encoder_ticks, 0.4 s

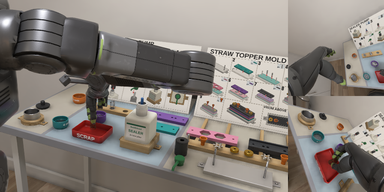R joints 55 69 -79 126 36 -55 55, 400 -240 66, 0 0 -100, 96 27 0, 14, tips 15 30 124, 23 59 125, 6 59 125, -10 43 56, -22 42 51. L joints 102 -8 -50 69 46 -115 57, 498 -81 471, 0 0 -100, -100 0 0, 96, tips 15 12 123, 21 -106 124, 4 -106 125, -13 -107 122, -28 -104 102. Torso joints 322. Camera -523 -413 516, 93 0 -36, 2 -100 5
2678,2829,1152,3479,2461,1426,2671,14,15,30,124,23,59,125,6,59,125,-10,43,56,-22,42,51,3210,1958,1478,2831,2571,737,2695,96,15,12,123,21,-106,124,4,-106,125,-13,-107,122,-28,-104,102,322

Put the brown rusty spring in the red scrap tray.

2661,2821,1149,3467,2438,1435,2684,0,14,40,122,23,55,124,6,52,122,-10,42,56,-21,42,51,3210,1958,1478,2831,2571,737,2695,96,15,12,123,21,-106,124,4,-106,125,-13,-107,122,-28,-104,102,322
